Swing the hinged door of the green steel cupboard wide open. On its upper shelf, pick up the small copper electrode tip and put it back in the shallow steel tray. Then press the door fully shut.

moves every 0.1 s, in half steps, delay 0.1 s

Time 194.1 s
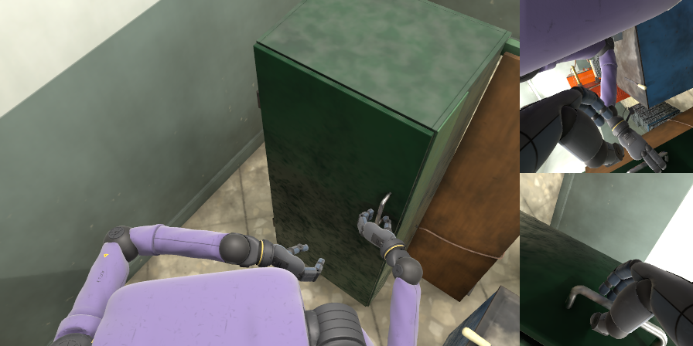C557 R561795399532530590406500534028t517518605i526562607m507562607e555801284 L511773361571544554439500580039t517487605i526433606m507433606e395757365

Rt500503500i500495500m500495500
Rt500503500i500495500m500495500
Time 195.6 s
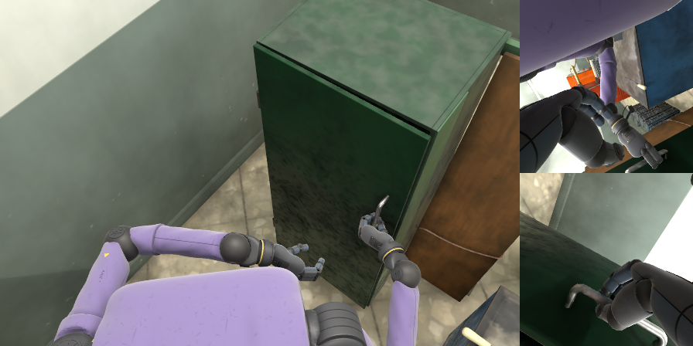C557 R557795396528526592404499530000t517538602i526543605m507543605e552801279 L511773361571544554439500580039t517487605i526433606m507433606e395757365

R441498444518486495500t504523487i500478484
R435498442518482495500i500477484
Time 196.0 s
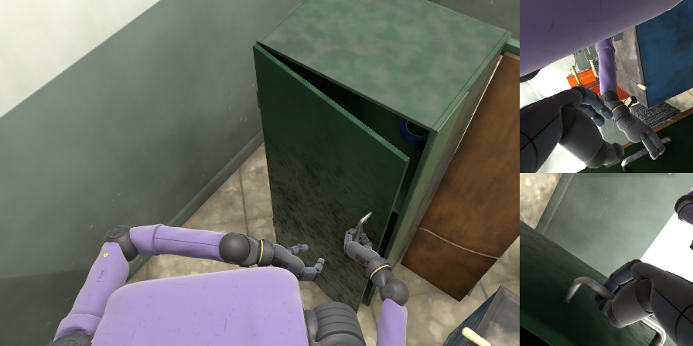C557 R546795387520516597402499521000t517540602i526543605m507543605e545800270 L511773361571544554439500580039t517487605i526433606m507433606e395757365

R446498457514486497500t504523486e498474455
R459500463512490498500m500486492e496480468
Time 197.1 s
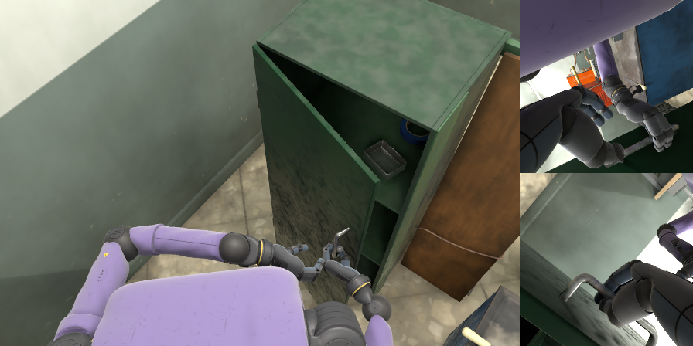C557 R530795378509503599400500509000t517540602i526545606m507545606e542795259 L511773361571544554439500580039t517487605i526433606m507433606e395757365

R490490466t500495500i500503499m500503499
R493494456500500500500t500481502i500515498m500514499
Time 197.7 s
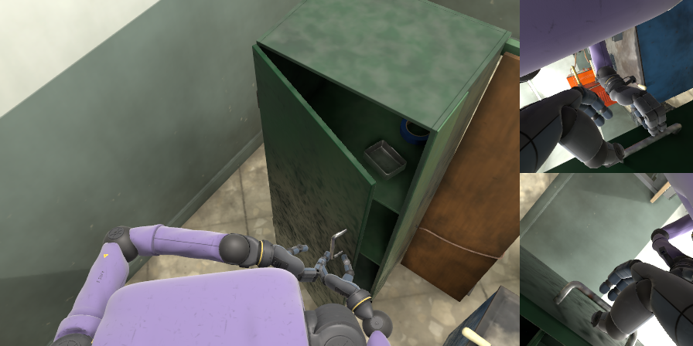C557 R530794367509505599400499509034t517516605i526566605m507566605e537789249 L511773360571544554439500580039t517487605i526433606m507433606e395757365

R557484463480494505500i500497501m500497501e554454481 L518512515
R569476473475494505500i500497501m500497501e563460494 L524514519
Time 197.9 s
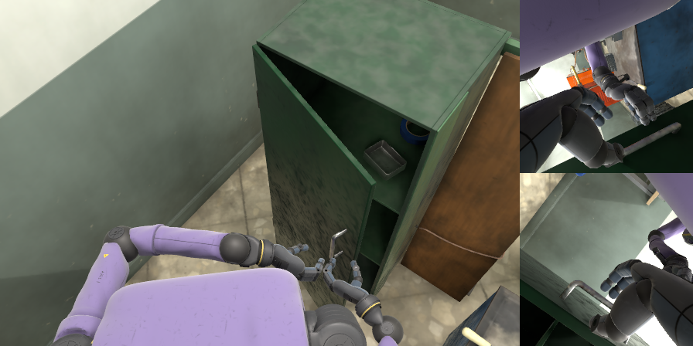C557 R537793362506513599400499506037t517515605i526567606m507567606e544782245 L512774362571545554439500580039t517487605i526433606m507433606e397757365

R578470484473494506500e555486513 L524514519500502500500
R583462497471496505500e567492529 L521516518
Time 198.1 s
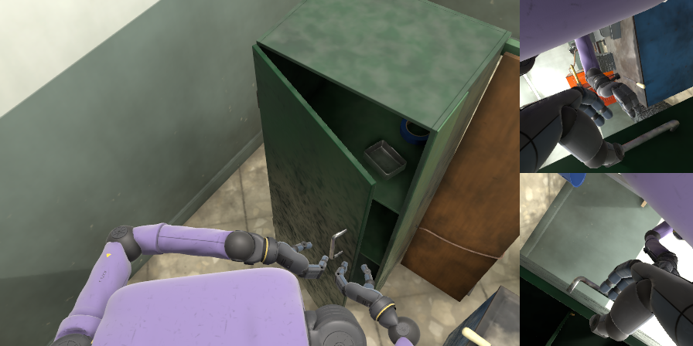C557 R545791360503523597400497504034t517515605i526565606m507565606e550779247 L515776364571544554440500580039t517487605i526433606m507433606e399755365

R585454508470500503500 L520514519
R587448516468502504500 L523514517
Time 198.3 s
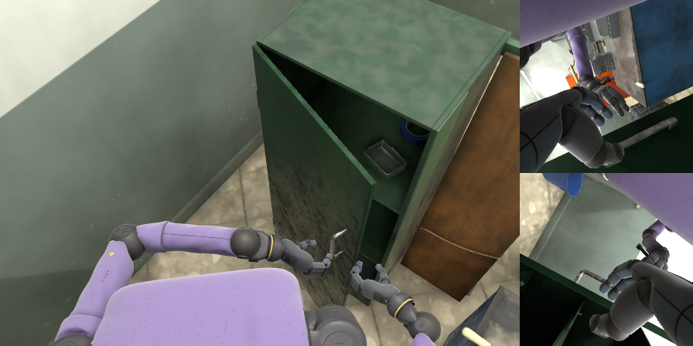C557 R554787360502534594400496503034t517515605i526565607m507565607e559777250 L517778366572545554440500580039t517487605i526433606m507433606e401754365

R589446519468502504500e599450550 L524514519e525500495
R589446519468504504500e585460558 L530518520e532514491
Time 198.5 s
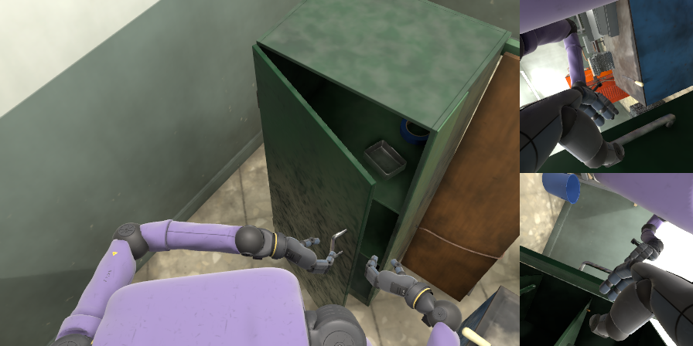C557 R563782362501545589400495504034t517515605i526565607m507565607e569771255 L520779369572545554440500580039t517487605i526433606m507433606e404754365

R586448514470506503500 L534520524e538512490
R567458508476506502500e550468545 L537522525e543510487
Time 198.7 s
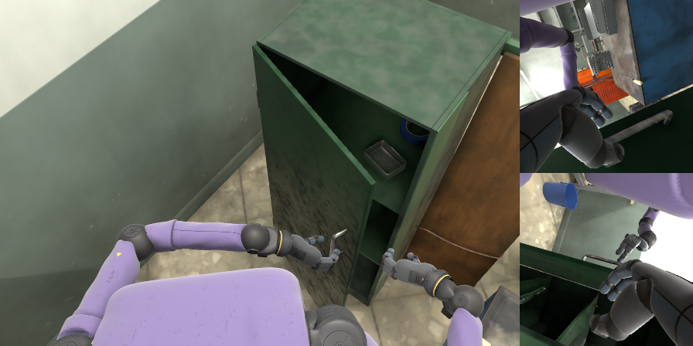C557 R573777364502555583400494506034t517515605i526565607m507565607e577767261 L523782371572545554440500580039t517487605i526433606m507433606e408755364

R547470501482504501500e529490536 L536520523e542520481
R523484496491502500500e513502523 L522512515499500498500
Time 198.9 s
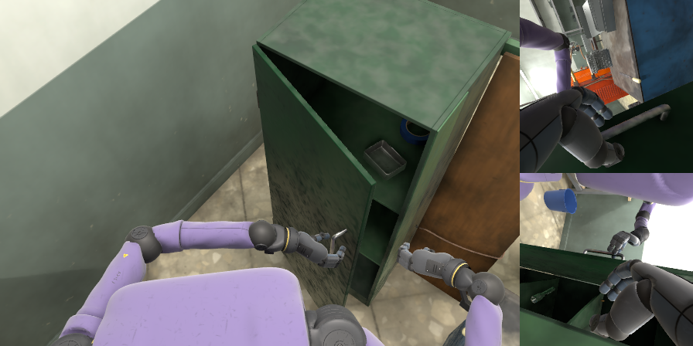C557 R580773365503562578401494508034t517515605i526565607m507565607e580765265 L528785375572545554440500580039t517487605i526433606m507433606e413757362

hold
hold
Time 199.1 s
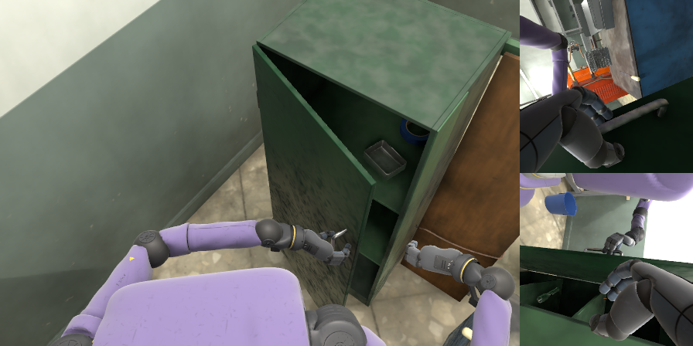C557 R582772365503564577401494509034t517515605i526565607m507565607e581765266 L530786376572544553440501580039t517487605i526433606m507433606e414759361

hold
Lt500496500i500504500m500504500
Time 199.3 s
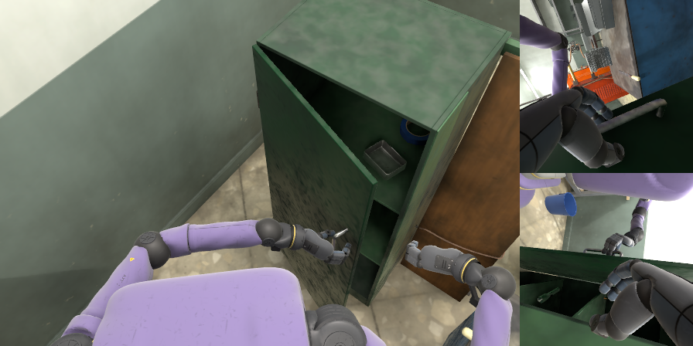C557 R582772365503564577401494509034t517515605i526565607m507565607e581765266 L530786376572544554440501580039t517487605i526433606m507433606e414759361

Li500505500m500505500
Lt500496500
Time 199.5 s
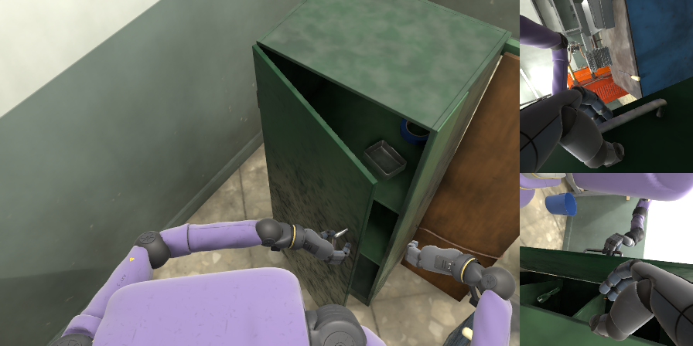C557 R582772365503564577401494509034t517515605i526565607m507565607e581765266 L530786376572544554440501580036t517486605i526435606m507435606e414759361

Lt500496500i500505500m500505500
Li500504500m500504500
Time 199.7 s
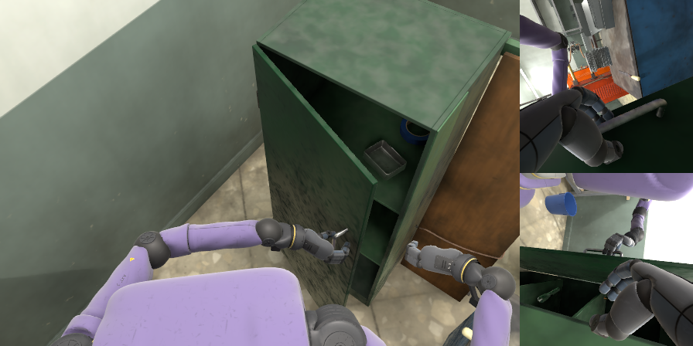C557 R582772365503564577401494509034t517515605i526565607m507565607e581765266 L530786376572544554440501580029t517483605i526438606m507438606e414758361

Lt500496500i500504500m500504500
Lt500496500i500504500m500504500
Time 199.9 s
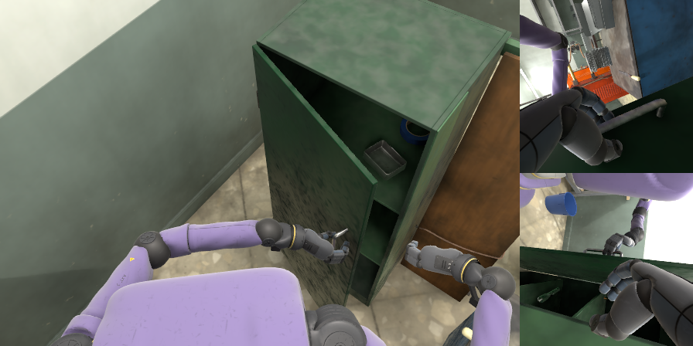C557 R582772365503564577401494509034t517515605i526565607m507565607e581765266 L530786376572544554440500580025t517481605i526441606m507441606e414758361

Lt500496500i500504500m500504500
Lt500496500i500504500m500504500
